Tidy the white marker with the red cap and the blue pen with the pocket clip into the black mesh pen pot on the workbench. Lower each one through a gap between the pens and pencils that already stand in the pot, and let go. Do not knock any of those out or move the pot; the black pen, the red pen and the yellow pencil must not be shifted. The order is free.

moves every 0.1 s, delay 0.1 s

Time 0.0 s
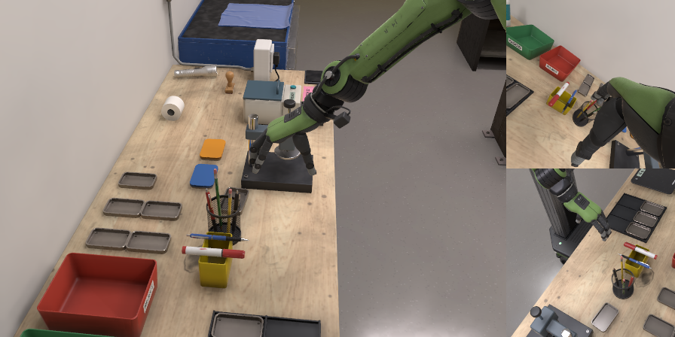C534 R516651470500600501401500512096t515488623i521606624m504606625r487607622e589552452

hold
R500502500
R500507500e500508500
R500515500e500515500
R500522500e499520500
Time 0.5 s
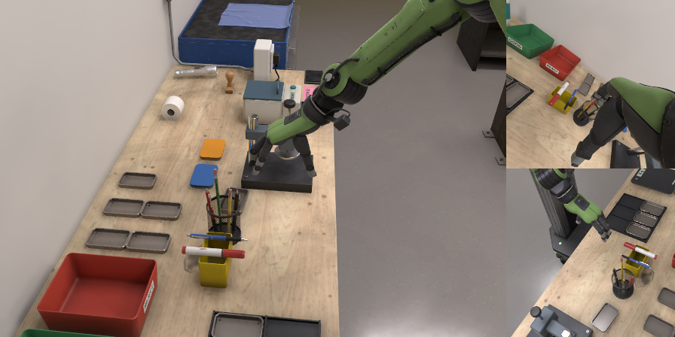C534 R516653470500600501401500512096t515488623i521606624m504606625r487607622e589553452

R499528500e497524499
R499530500e495524498
R499526499e498523499
R499524500e500523500
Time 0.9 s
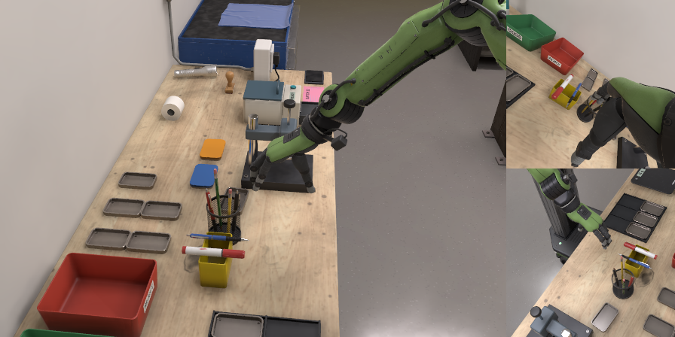C534 R516664470501600502401501513096t515488623i521606624m504606625r487607622e588563451

R499524500e499523500
R500524500e500523500
R499524500e500523500
R499523500e500523500
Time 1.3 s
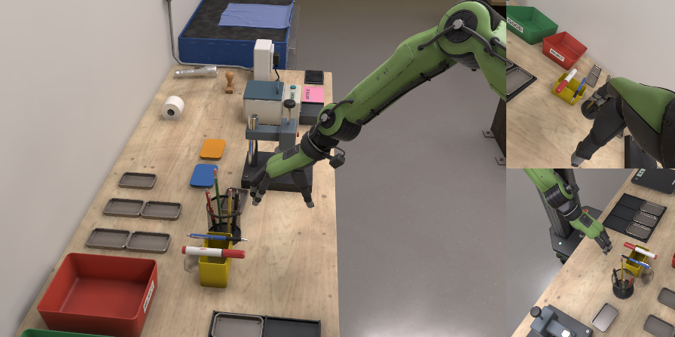C534 R516675470501600501401501513096t515488623i521606624m504606625r487607622e588575451

R499520500e502522501
R499513500e503516501
hold
hold
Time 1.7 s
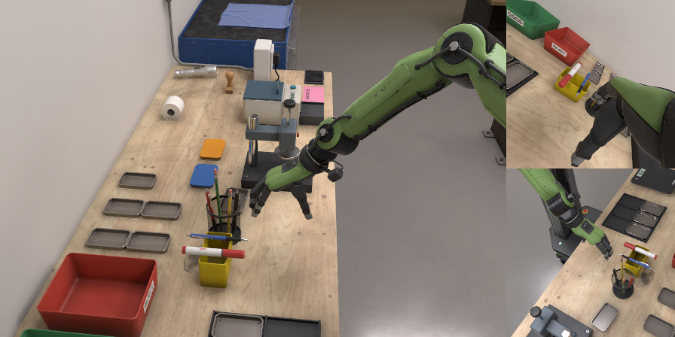C534 R516681470500600501401500512096t515488623i521606624m504606625r487607622e589582452

hold
hold
hold
hold
Ri499500500m500490500r500497501
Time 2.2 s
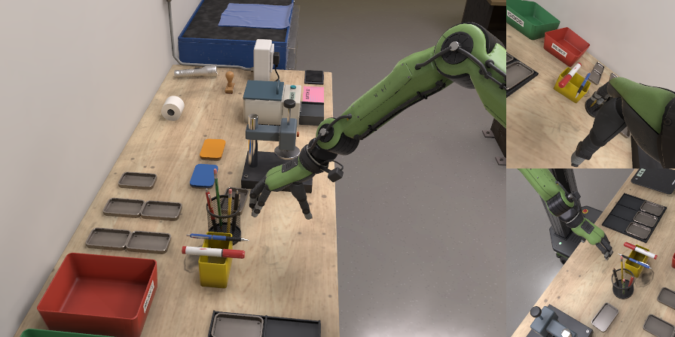C534 R516681470500600501401500512096t515488623i521606624m504606625r487607622e589582452

Ri497500500m500466493r500476499
Ri495500500m501445471r501442481
Ri495500500m502451457r502440455
Rm502473461r503461449
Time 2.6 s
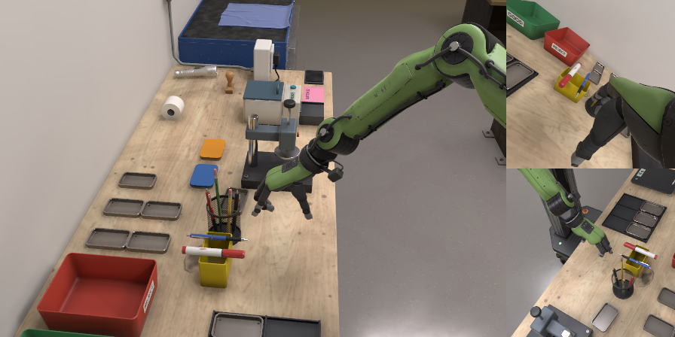C534 R516681470500600501401500512079t515488623i517605624m505560608r487563614e589582452

Rm501492479
Rm501498493
Rm500499495r500500495
Rr500501497
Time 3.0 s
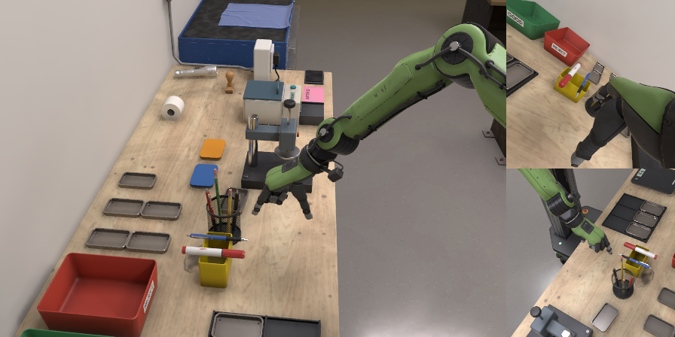C534 R516681470500600501401500512072t515488623i515605624m506544578r490539569e589582452

Rt500502500i500496501
R502499499502497501500t500510502i500485502
R505497498504493503500t500513501i500483501r500500499
R508496498507489505500t500515501i500486501
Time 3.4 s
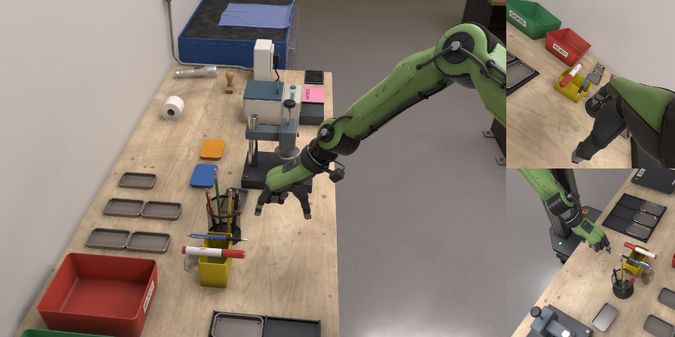C534 R516681470499600503400499509061t515493624i515596626m506543575r490540567e589582452

R510496498509486506500t500511500i500489500
R510497497512484507500t500511500i500488500
R510498497515483509500t500512500i500489500
R509500496517483509500t500511500i500494500
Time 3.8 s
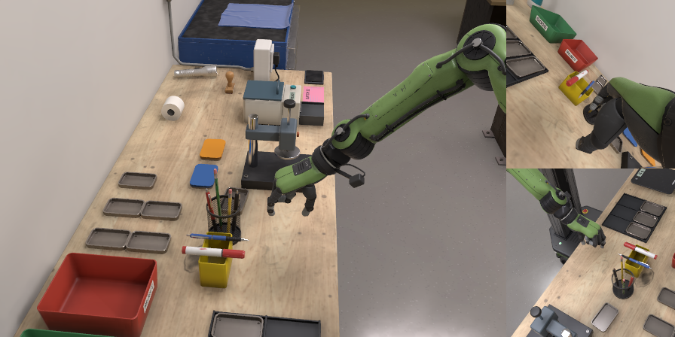C534 R519679469488598516401490488038t515509625i515579626m506543575r490540566e600584456

R508500497519483509500t500510500i500495500
R506501497520484509500t500503500i500493499m500500499
R505501496521485509500t500498500i500499500
R504501496522487508500t500502499i500497499
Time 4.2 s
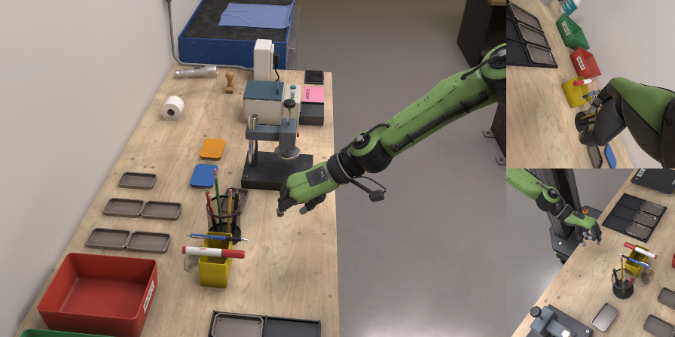C534 R521679469469588537409484462024t515519625i515572625m506543574r490540566e614594460

R502501497523488507500t501517497i502485497m500500498r500500498
R501502497523489506500t500504500i499500500m500500501r500500501
R501502497524491505500i499504501r500500501
R501502497525492504500r500500501
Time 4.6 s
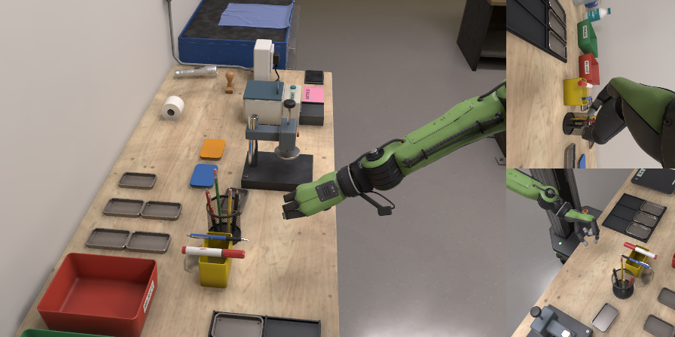C534 R522679468454569556418491443014t515526624i516566624m506543573r490540566e625607461

R500502497525493503500
R500502496525494502500
R499502496525495500500
R499503496525495498500
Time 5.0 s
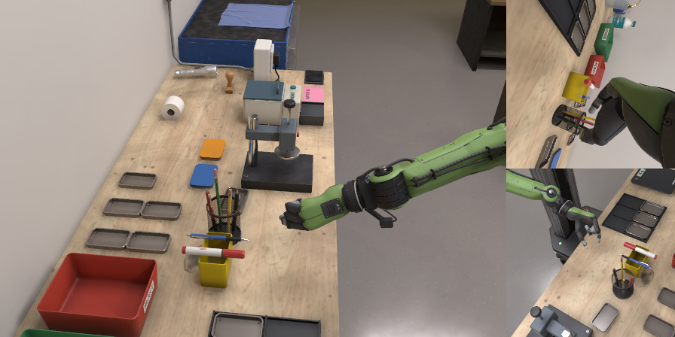C534 R522679468446544571424511436021t515521624i515572625m506543575r490540566e632624458

R499504495525496497500
R499504495524497495500
R498505494524497494500
R498505493524497492500
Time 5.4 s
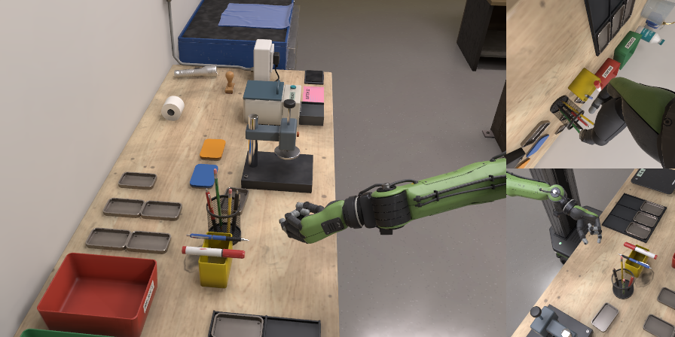C534 R521679466443520580429537440021t515521624i515572625m506543575r490540566e635640452

R497507492523497490500
R496508490522496488500
R495508488521496487500
R494509487520495485500
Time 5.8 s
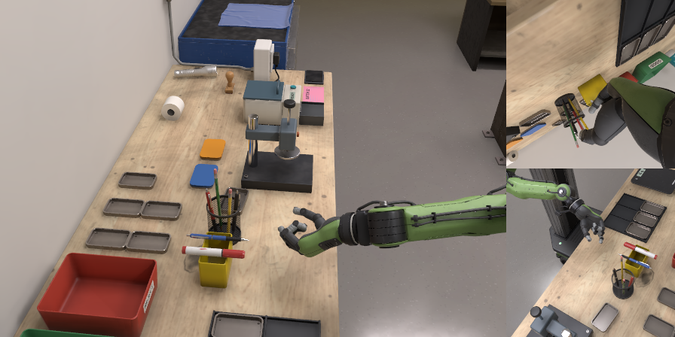C534 R519682462440501580441567455021t515521624i515572625m506543575r490540566e633660439

R492510485519494484500
R490511483518493483500
R488511482517492482500
R487511481515491481500
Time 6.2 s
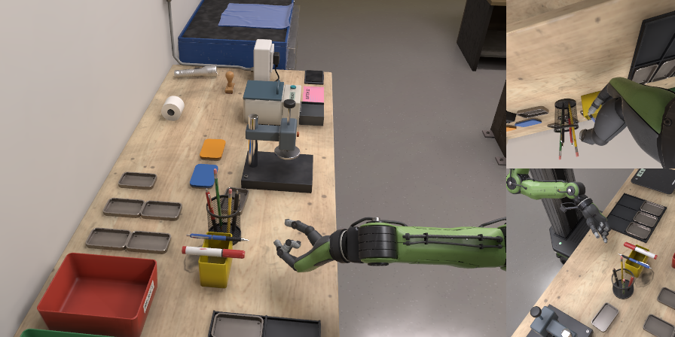C534 R516686456434496575460586469021t515521624i515572625m506543575r490540566e628669430

R485511480514490482500
R484510481511489483500
R484508484509490485500
R484507487507491488500
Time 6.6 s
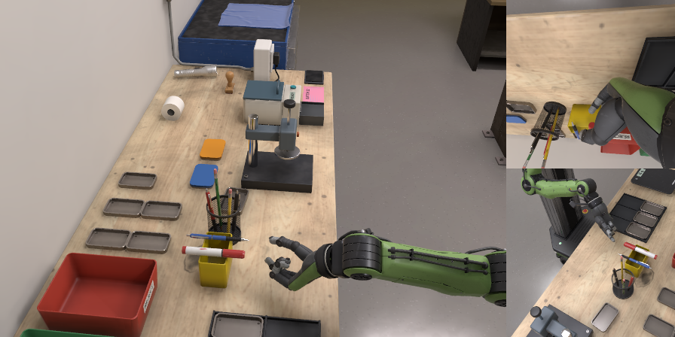C534 R508691447422503563490598484021t515521624i515572625m506543575r490540566e616679416

R484505489506492490500
R485504493504494493500
R487503498503496496500
R492502500501498498500
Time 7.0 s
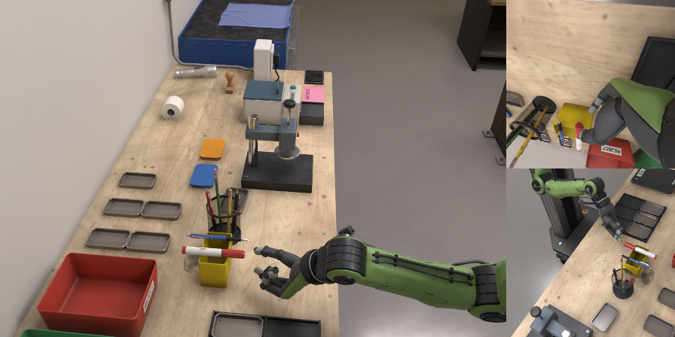C534 R503693444418507556502599490021t515521624i515572625m506543575r490540566e610680412

R497500500
R500500500500500500500
hold
R500500500
R496500503
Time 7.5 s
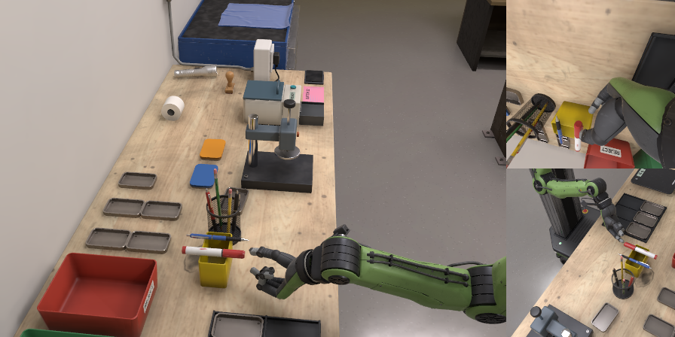C534 R501693444417508555503599490021t515521624i515572625m506543575r490540566e608680411

R491501507501500500500
R488501509
R488501509501500500500
R490500507
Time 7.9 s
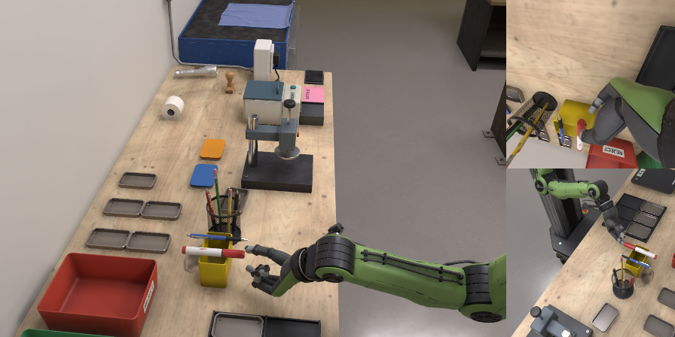C534 R498694446417507556503600491021t515521624i515572625m506543575r490540566e605679411

R492500506501500499500
R494500505
R495500503
R497501502
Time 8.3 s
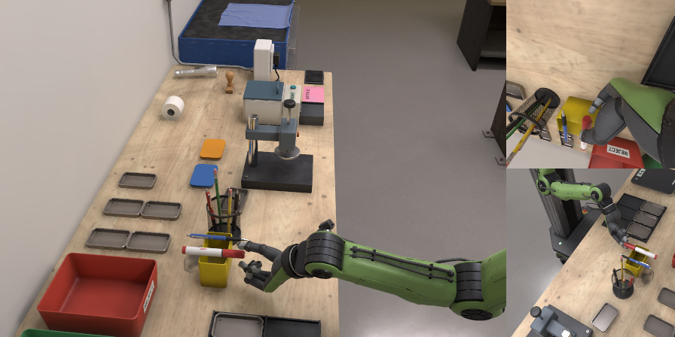C534 R495694449417507556504600493021t515521624i515572625m506543575r490540566e601678412

hold
hold
Rt500503500i500498500
Rt500506500i500495500
Rt500506500i500495500
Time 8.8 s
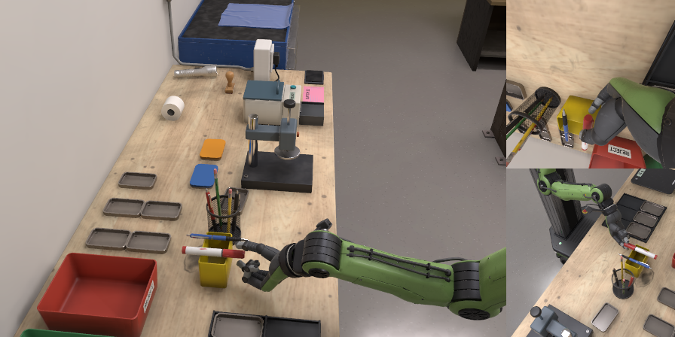C534 R494694450417507556504600493021t515522624i515572625m506543575r490540566e600678412

Rt500505500i500494500
Rt500505500i500494500
Rt500504500i500494500
Rt500504500i501494500
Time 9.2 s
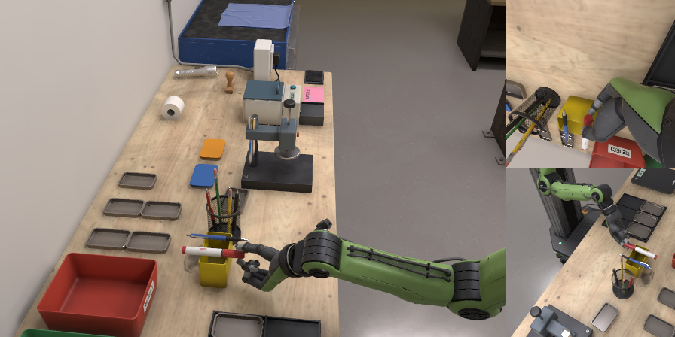C534 R494694450417507556504600493011t515529625i515565626m506543575r490540566e600678412

Rt500505500i501494500
Rt499500500
R500493499501500500500t500506498i500494498m500500499
R501485499t501512496i502488495m500500497r500500497
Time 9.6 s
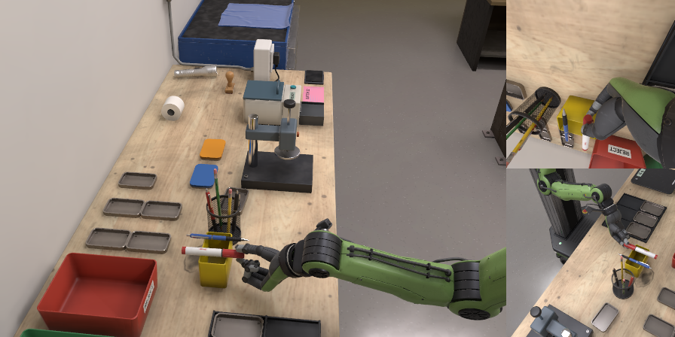C534 R494694450417507556504600493006t515531625i516561626m506543575r490540566e600678412

R501478500500502502500t503519493i503484493
R500475502498505503500m500500497r500500497
R497474505494509506500t502518494i502484494m500500497r500500497
R494476507491512509500m500500497r500500497
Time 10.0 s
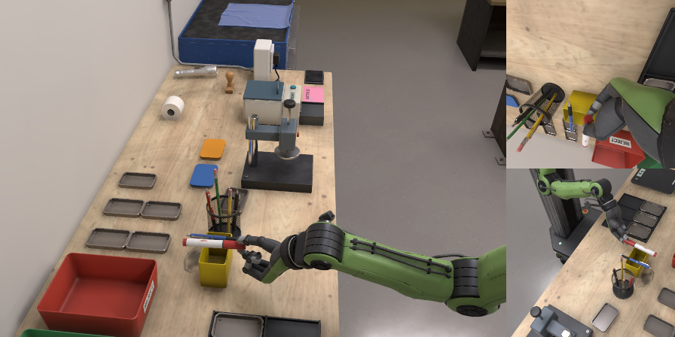C534 R494686450419506558501600492004t515532624i517560625m506543572r490540563e599677413

R492479510487515511500t502517495m500500497r500500497
R492479511485518513500
R492479512483519514500m500500497r500501497
R492480512483520514500
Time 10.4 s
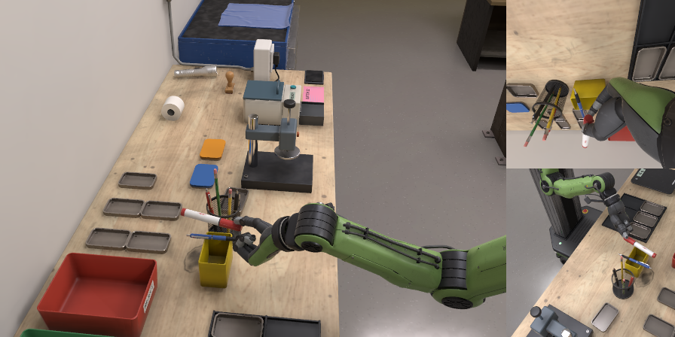C534 R492677454432506573483596477004t515532624i516560625m506544568r490540560e592674415

R492482513483520514500
R493483513483520514500m500500497r500501498
R494484512483520515500
R494485512483520515500
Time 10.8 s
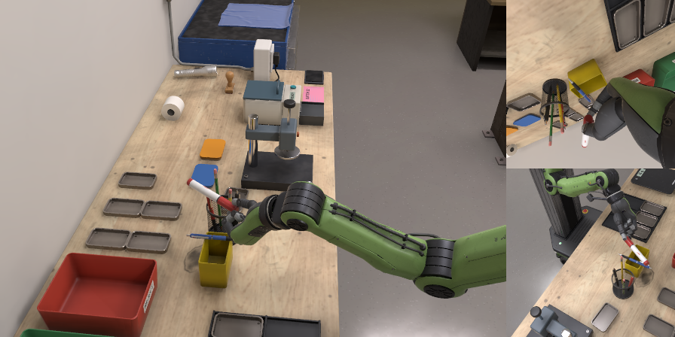C534 R489669460454514587456582463004t515532624i516560625m506544566r490541557e585669417

R495486512483520514500m500501498r500501499
R496486512483520514500
R496487512483520514500
R496488512483520514500
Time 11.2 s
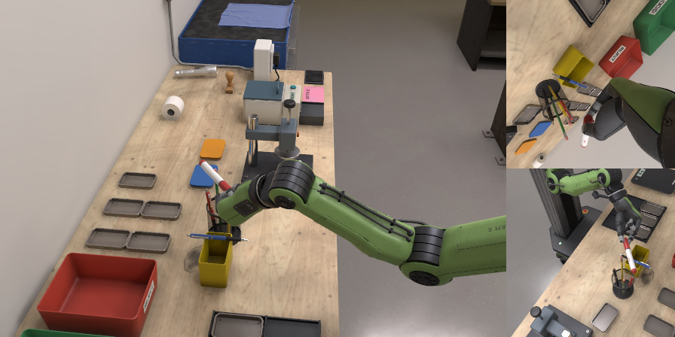C534 R488664466476529592430560462005t515532624i516560625m507545563r490543556e578663419

R497488511483520514500
R497488511484520514500
R497488511484520514500
R497488511484520515500
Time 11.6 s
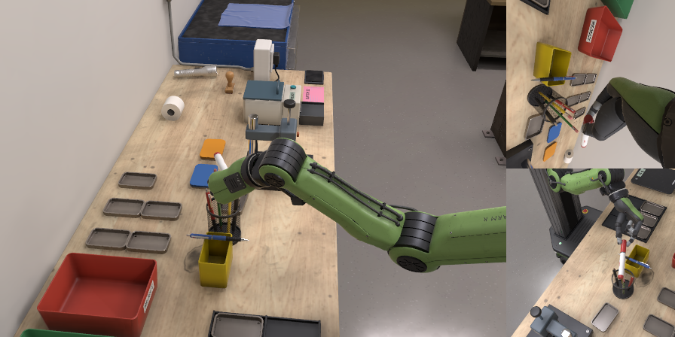C534 R488660471494548587410536474005t515532624i516560625m507545562r490543555e573657422

R498488511484520515500
R498488511484521514500
R498488511484521514500
R498488511484521514500
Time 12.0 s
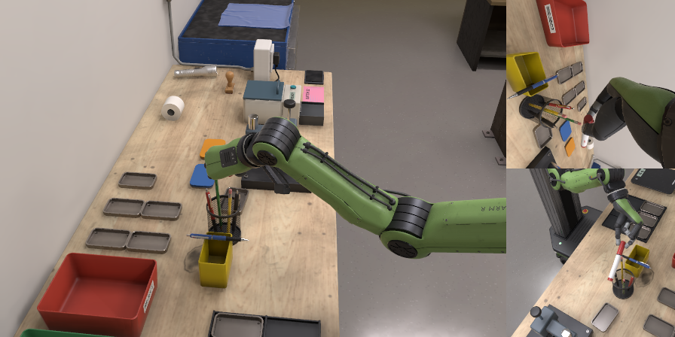C534 R487656475506568573401512497005t515532624i516560625m507545562r490543555e569651424

R498488511485521514500
R499488511485521515500
R499488511485521515500
R499488511485521514500
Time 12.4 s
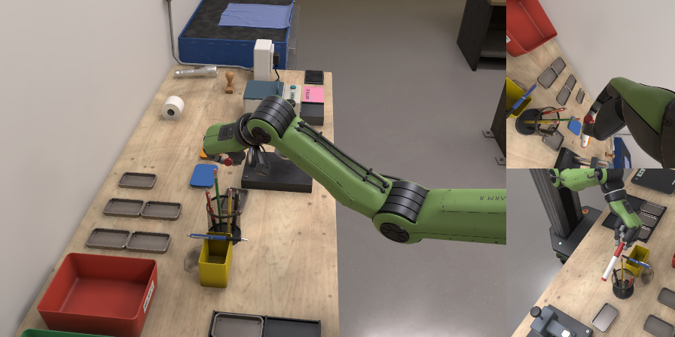C534 R486651479510586550405493531005t515532624i516560625m507545562r490543555e565642428

R500488511485521514500
R500489511485522514500
R500489511485522514500
R500489511486522514500
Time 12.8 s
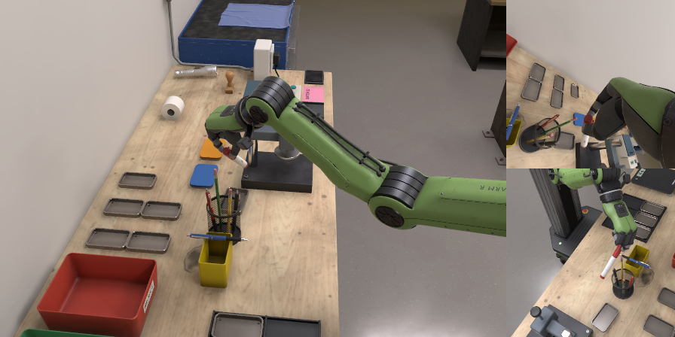C534 R486647483505595530419486557005t515532624i516560625m507545562r490543555e564637429

R501489511486522514500
R501490511486522514500
R501490511486522514500
R502490511486523513500
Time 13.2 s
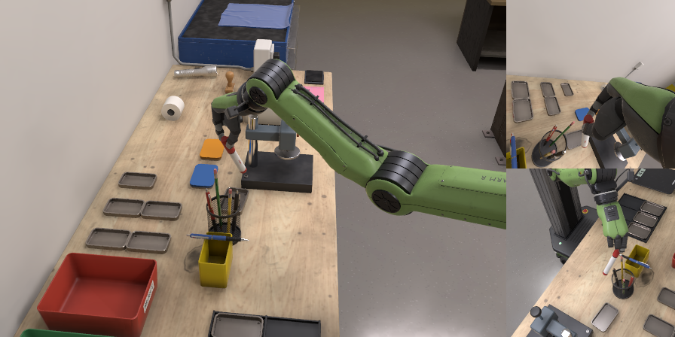C534 R485643487489599508449487585005t515532624i516560625m507545562r490543555e562630432

R502491511487522513500t503518494
R502491511487522513500
R502493509488521512500
R503494508489519510500
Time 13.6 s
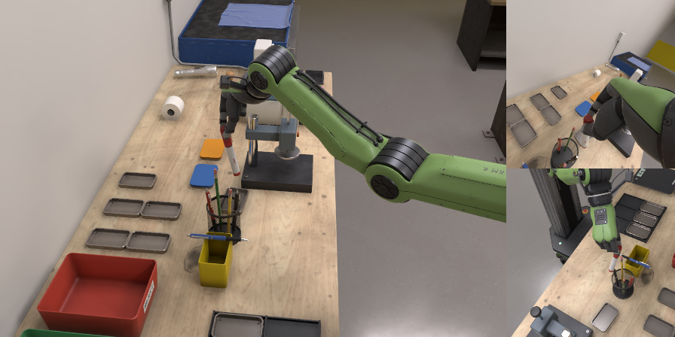C534 R485639491473596496476497597005t516532624i516560625m507545562r490543555e562625433

R502495507491516508500
R502496506492514507500
R501498505493512506500
R501499504495511505500
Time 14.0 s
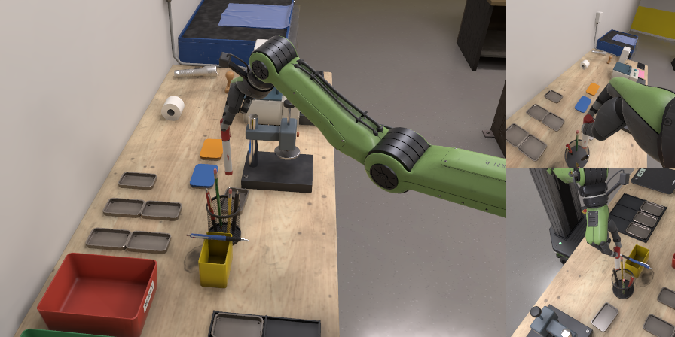C534 R485637493459591491500510600005t516532624i516560625m507545562r490543555e562621434

R501501503496508504500
R501502501497506502500
hold
R500500500500501501500
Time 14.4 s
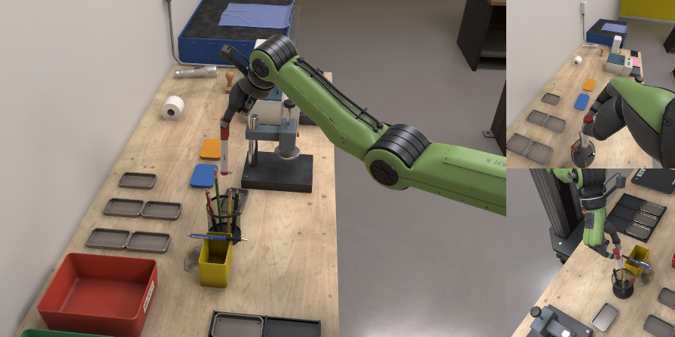C534 R485637495453588490512517598005t516532624i516560625m507545562r490543555e561620434

R500500500
R500500500500500500500
hold
hold
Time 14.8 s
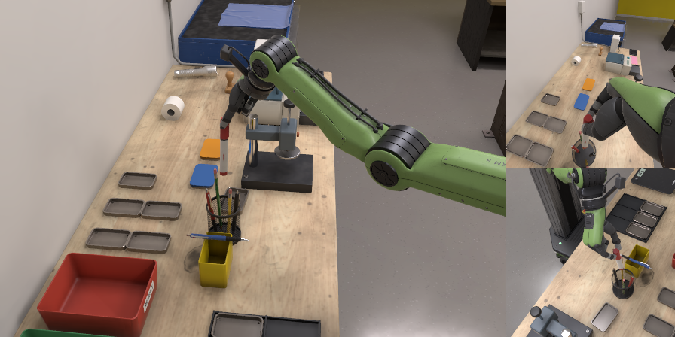C534 R485637495452587491513517598005t516532624i516560625m507545562r490543555e562621434

R500508500499502500500
R501519500499504500500
R501530500498505500500
R501535501497506499500
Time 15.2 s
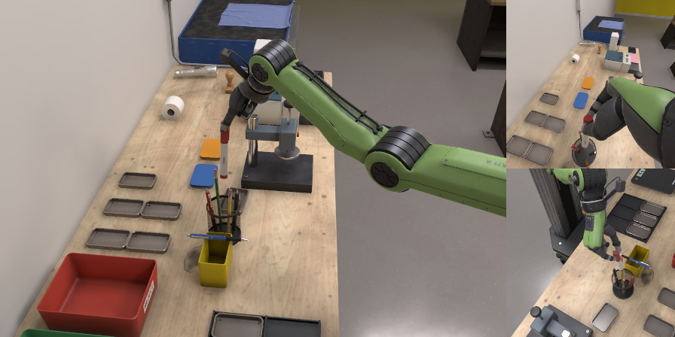C534 R486642495452587491516518597005t516532624i516560625m507545562r490543555e562624434

R501537501497506500500
R501536501499505500500
R501535500
R500532499500502499500
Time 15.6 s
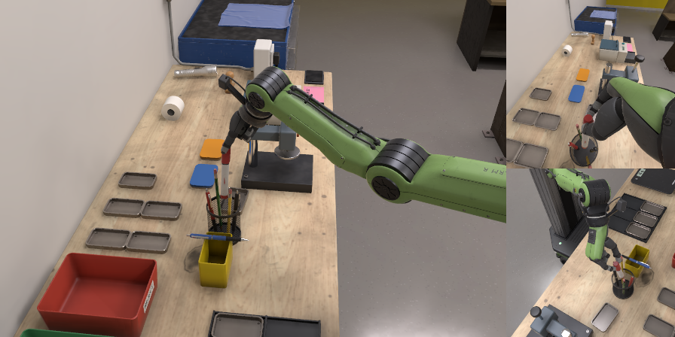C534 R486658496452587492523521595005t516532624i516560625m507545562r490543555e563629433

R500530499
R500528499
R500524500
R501521500
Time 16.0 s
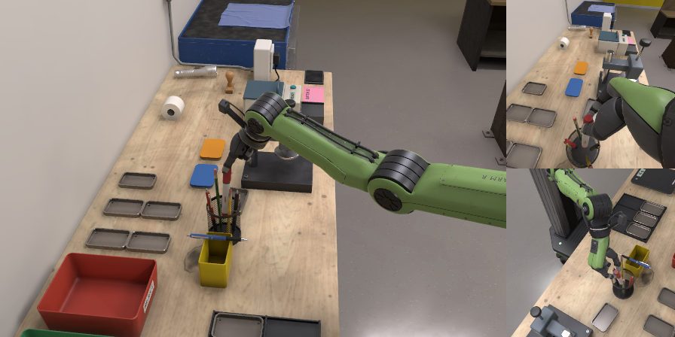C534 R486669495452587492524522595005t516532624i516560625m507545562r490543555e564632432

R500518500500500500500
R500517500
R500514500
R500511499
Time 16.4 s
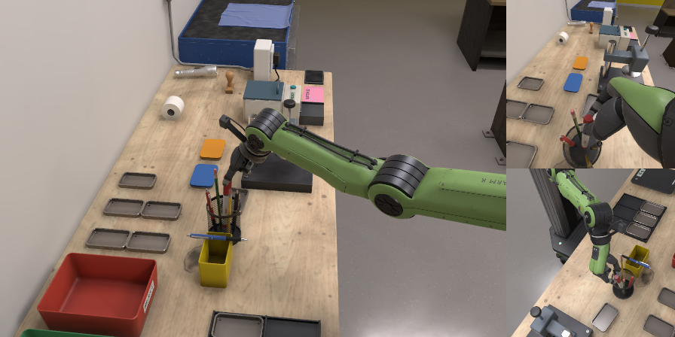C534 R486677496452587492524522594005t516532624i516560625m507545562r490543555e564634431

R500509499
R500507499
hold
R500501500500500500500
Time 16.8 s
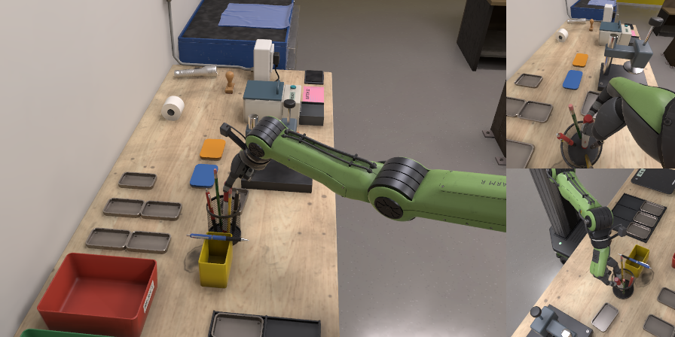C534 R486681495452587492524522595005t516532624i516560625m507545562r490543555e564635431

hold
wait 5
R500499499
hold
hold
